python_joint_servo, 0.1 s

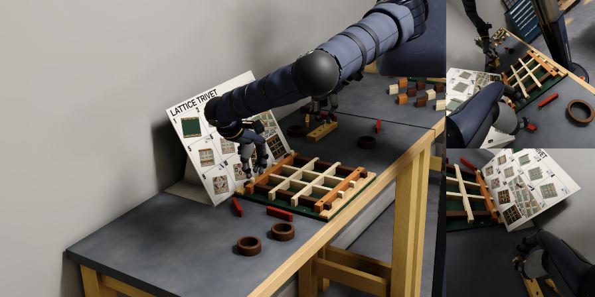R joints 26 69 -83 137 -3 -56 74, 309 -202 97, -1 0 -100, 95 32 0, 5, tips 16 37 124, 24 55 124, 6 57 125, -10 42 56, -22 42 51. L joints 73 66 -101 93 122 -65 -101, 413 308 142, 0 0 -100, 37 93 0, 23, tips 15 -28 124, 24 -66 126, 6 -66 126, -10 -40 66, -21 -39 59. Torso joints 884. Base. Camera -2 1783 866, 29 -87 -39, -95 -29 -6
right.servo_j([0.455, 1.210, -1.452, 2.383, -0.048, -0.977, 1.285])
right.gripper.move(0.005)
right.move_thumb(0.016, 0.037, 0.124)
right.move_index(0.024, 0.055, 0.124)
right.move_middle(0.006, 0.057, 0.125)
right.move_ring(-0.010, 0.042, 0.056)
right.move_little(-0.022, 0.042, 0.051)
left.servo_j([1.275, 1.150, -1.763, 1.616, 2.134, -1.137, -1.758])
left.gripper.move(0.023)
left.move_thumb(0.015, -0.028, 0.124)
left.move_index(0.024, -0.066, 0.126)
left.move_middle(0.006, -0.066, 0.126)
left.move_ring(-0.010, -0.040, 0.066)
left.move_little(-0.021, -0.039, 0.059)
torso.move(0.884)
base.move(0.000, 0.000, 0.000)

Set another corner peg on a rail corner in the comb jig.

right.servo_j([0.473, 1.083, -1.477, 2.385, -0.037, -1.056, 1.199])
right.gripper.move(0.000)
right.move_thumb(0.015, 0.048, 0.120)
right.move_index(0.022, 0.050, 0.122)
right.move_middle(0.006, 0.049, 0.121)
right.move_ring(-0.010, 0.043, 0.056)
right.move_little(-0.021, 0.042, 0.051)
left.servo_j([1.271, 1.147, -1.763, 1.611, 2.135, -1.134, -1.762])
left.gripper.move(0.024)
left.move_thumb(0.015, -0.027, 0.124)
left.move_middle(0.006, -0.067, 0.126)
left.move_ring(-0.010, -0.041, 0.066)
left.move_little(-0.021, -0.039, 0.058)
torso.move(0.885)
